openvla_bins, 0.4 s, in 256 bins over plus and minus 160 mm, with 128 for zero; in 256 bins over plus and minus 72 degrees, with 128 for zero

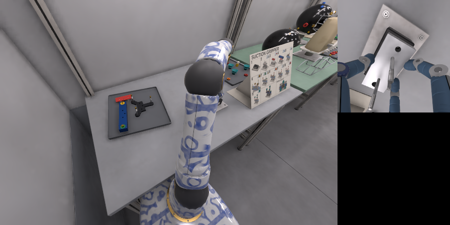R 238 -101 714, 2 69 73, -51 -62 60, 49, tips 0 -44 147, 22 15 144, -22 15 144. Base. Head -30 47. Camera 532, 0 -68 -73

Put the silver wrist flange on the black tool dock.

128 130 129 128 128 128 61 128 128 128 128 128 128 128 128 128 128 128 128 128 128
